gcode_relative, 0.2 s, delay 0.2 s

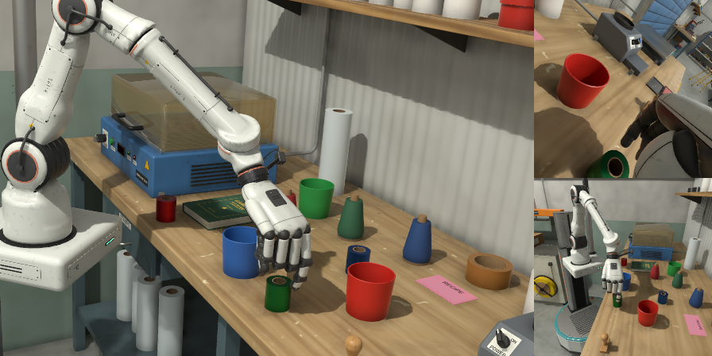R 636 -24 78, -1 0 -100, 85 -53 -1, 44, tips 21 21 176, 22 112 178, 9 62 105, -14 57 94, -30 56 85. Camera 899 -1310 715, -22 92 -31, 96 26 8

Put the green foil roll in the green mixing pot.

G91 G1 X-0.5 Y0.2 Z-2.2 A0.0 B0.0 C0.0 S44.0
